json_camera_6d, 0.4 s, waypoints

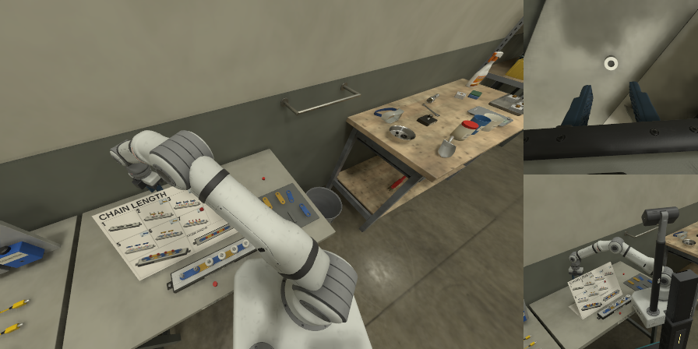R -448 72 768, 0 64 77, 92 30 -26, 46. Base. Camera 1635, 0 -64 -77
{"arm": {"position": [-0.448, 0.072, 0.768], "rotation": [0.396, -0.705, 0.588, 0.918, 0.302, -0.257], "gripper": 0.046}, "base": [0.000, 0.000, 0.000]}

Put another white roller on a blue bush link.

{"arm": {"position": [-0.447, 0.133, 0.839], "rotation": [0.395, -0.706, 0.588, 0.919, 0.303, -0.253], "gripper": 0.046}, "base": [0.000, 0.000, 0.000]}
